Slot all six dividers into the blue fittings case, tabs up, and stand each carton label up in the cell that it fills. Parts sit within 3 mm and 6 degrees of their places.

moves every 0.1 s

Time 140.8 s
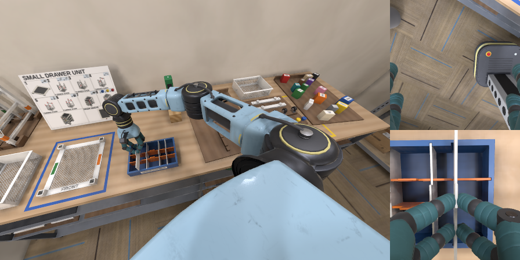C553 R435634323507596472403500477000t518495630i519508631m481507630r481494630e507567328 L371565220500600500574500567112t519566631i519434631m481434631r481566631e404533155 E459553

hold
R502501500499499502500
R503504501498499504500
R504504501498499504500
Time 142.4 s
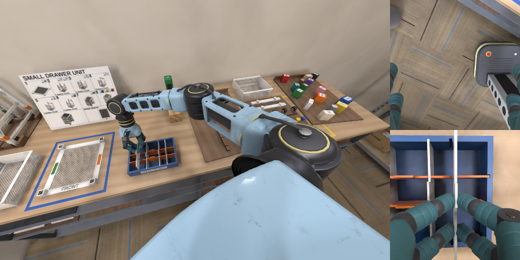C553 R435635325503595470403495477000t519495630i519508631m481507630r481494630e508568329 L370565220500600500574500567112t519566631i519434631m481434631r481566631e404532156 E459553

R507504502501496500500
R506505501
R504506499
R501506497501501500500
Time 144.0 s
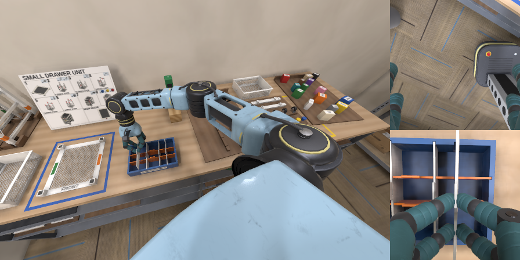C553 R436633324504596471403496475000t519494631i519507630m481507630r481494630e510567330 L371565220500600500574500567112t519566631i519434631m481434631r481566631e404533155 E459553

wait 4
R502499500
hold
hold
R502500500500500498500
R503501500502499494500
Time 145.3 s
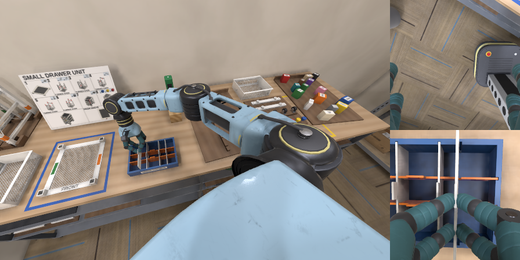C553 R437635325512594469403503474000t519494631i519507630m481507630r481494630e505567327 L371565220500600500574500567112t519566631i519434631m481434631r481566631e405533155 E459553

R499505500497499499500
R497503499
R496503499499499500500
R497503499t500516492i500474484m500477487r500524485
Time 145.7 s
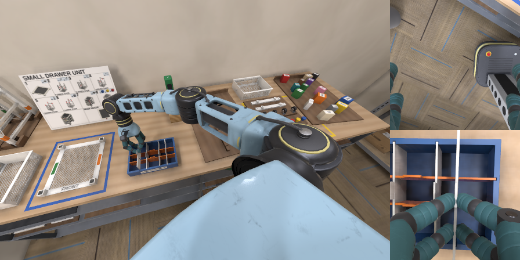C553 R435635325513594468404504473000t519495631i519508631m481506630r481493630e502568325 L370565220500600500574500567112t519566631i519434631m481434631r481566631e404533155 E459553

R501503500
R505503500499501500500
R507503501
R508503501499502500500
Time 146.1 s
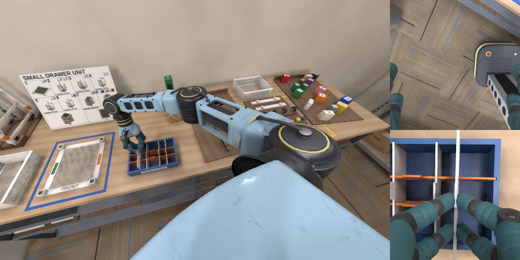C553 R436635325512594468403503474000t519494631i519507630m481506630r481494630e503568325 L370565220500600500574500567112t519566631i519434631m481434631r481566631e404532155 E459553

R506504501
R502504500500500500500
R499504500501501500500
R497504501501503500500
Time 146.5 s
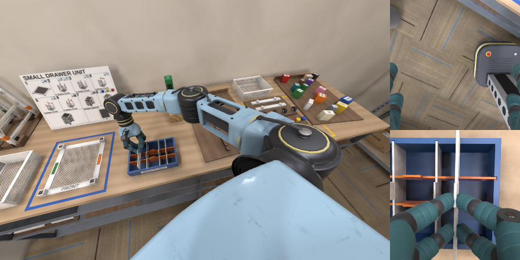C553 R436635325511594468403503475000t519494631i519507630m481507630r481494630e503568326 L370565220500600500574500567112t519566631i519434631m481434631r481566631e404532156 E459553

R498505502502503500500
R501505502501500500500
R505505502501496500500
R507505502501494500500
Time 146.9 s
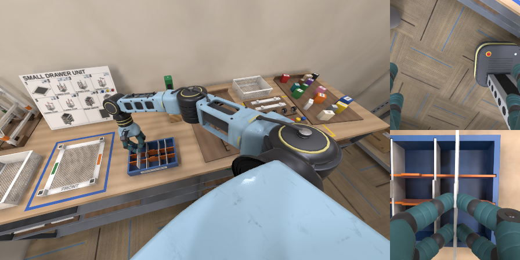C553 R436635326511595470403503474000t519494631i519507630m481507630r481494630e503568326 L370565220500600500574500567112t519566631i519434631m481434631r481566631e404532156 E459553

R506505501
R500500500500502500500
hold
hold
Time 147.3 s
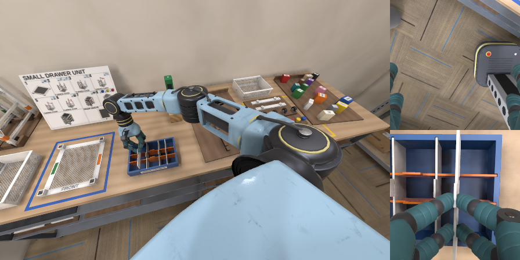C553 R436635326511595470403503474000t519494631i519507630m481507630r481493630e503568326 L370565220500600500574500567112t519566631i519434631m481434631r481566631e404532156 E459553

hold
hold
hold
R502497497502499501500
R502493495504499501500
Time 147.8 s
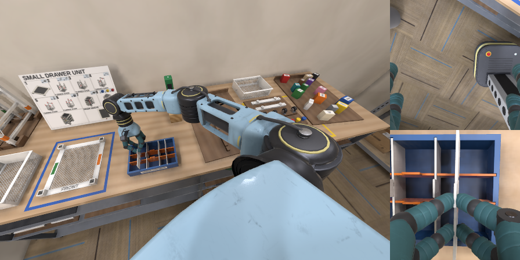C553 R436635325511595470403503475000t519494631i519507630m481507630r481493630e504568326 L371565220500600500574500567112t519566631i519434631m481434631r481566631e404533155 E459553

hold
hold
R502498499
hold
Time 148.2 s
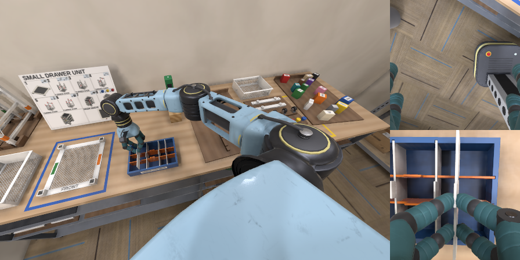C553 R436634324511596473403504474000t519494631i519507630m481507630r481493630e505567327 L371565220500600500574500567112t519566631i519434631m481434631r481566631e404533155 E459553

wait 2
R500501499499499498500
R499503499497499496500
R499505499495499496500
R500505500493500497500
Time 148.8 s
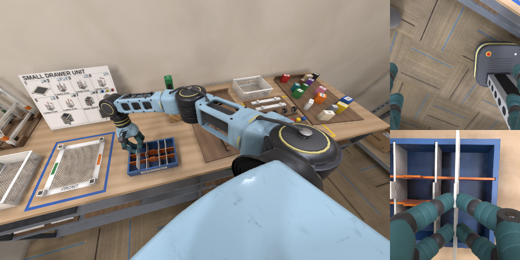C553 R435634324514594470404506473000t519494631i519507630m481507630r481493630e501568324 L371565220500600500574500567112t519566631i519434631m481434631r481566631e404533155 E459553

R503504501t500517490
R506502501497501499500
R508502502
R508503502
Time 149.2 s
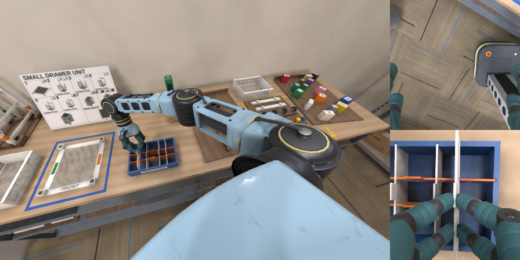C553 R436635325515593466404506473000t519494631i519507630m481507630r481494629e500568323 L371565220500600500574500567112t519566631i519434631m481434631r481566631e404533155 E459553

R505503501
R501503500499500499500r501522487
R498503499499499499500
R497503499
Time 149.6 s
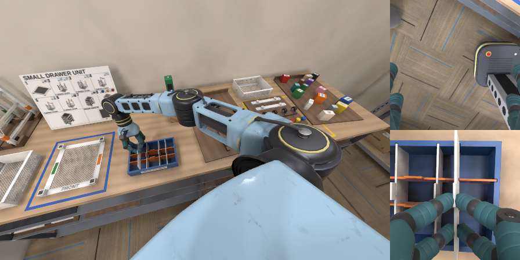C553 R436635325516593466404506473000t519494631i519507630m481507630r481494629e499569322 L371565220500600500574500567112t519566631i519434631m481434631r481566631e404532156 E459553

hold
R503503500500500500500
R506504502i501475484m501478488r501524486
R507504504501498500500
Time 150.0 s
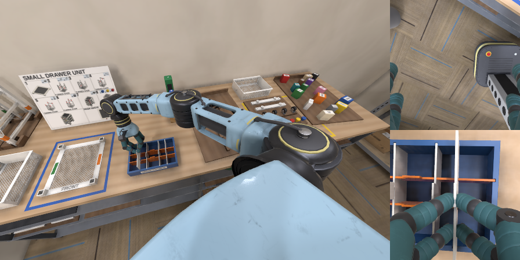C553 R435635325516593467404506472000t519494631i519507630m481506630r481494630e499569322 L370565220500600500574500567112t519566631i519434631m481434631r481566631e404532156 E459553

R506504504501497500500
R504504503501500500500
R501504502501503500500
R501500501500500500500
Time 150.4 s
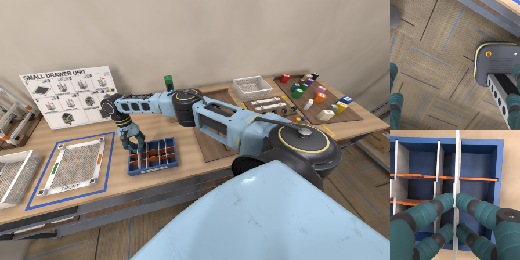C552 R436635325515594468404506471000t519494631i519507630m481507630r481494630e500569323 L370565221500600500574500567112t519566631i519434631m481434631r481566631e404532156 E459553

hold
hold
hold
hold
